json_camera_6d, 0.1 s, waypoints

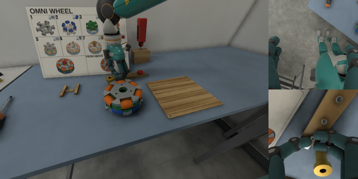R -76 -60 426, 0 75 66, 76 43 -49, 2, tips 0 -11 129, 12 9 130, -12 7 130. L -349 -105 -192, 0 76 65, 70 -47 54, 126, tips 0 75 145, 12 -74 147, -12 -74 147. Base. Head -46 41. Camera 247, 0 -76 -65
{"right": {"position": [-0.076, -0.060, 0.426], "rotation": [0.654, -0.498, 0.570, 0.757, 0.430, -0.493], "gripper": 0.002, "thumb": [0.000, -0.011, 0.129], "index": [0.012, 0.009, 0.130], "middle": [-0.012, 0.007, 0.130]}, "left": {"position": [-0.349, -0.105, -0.192], "rotation": [-0.714, -0.456, 0.531, 0.700, -0.465, 0.542], "gripper": 0.126, "thumb": [0.000, 0.075, 0.145], "index": [0.012, -0.074, 0.147], "middle": [-0.012, -0.074, 0.147]}, "base": [0.000, 0.000, 0.000], "head": [-0.795, 0.710]}

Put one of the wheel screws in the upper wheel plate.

{"right": {"position": [-0.076, -0.059, 0.427], "rotation": [0.656, -0.502, 0.564, 0.755, 0.433, -0.492], "gripper": 0.000, "thumb": [0.000, -0.010, 0.128], "index": [0.012, 0.006, 0.130], "middle": [-0.012, 0.006, 0.130]}, "left": {"position": [-0.349, -0.105, -0.192], "rotation": [-0.715, -0.455, 0.531, 0.699, -0.466, 0.542], "gripper": 0.126, "thumb": [0.000, 0.075, 0.145], "index": [0.012, -0.074, 0.147], "middle": [-0.012, -0.074, 0.147]}, "base": [0.000, 0.000, -0.001], "head": [-0.787, 0.692]}
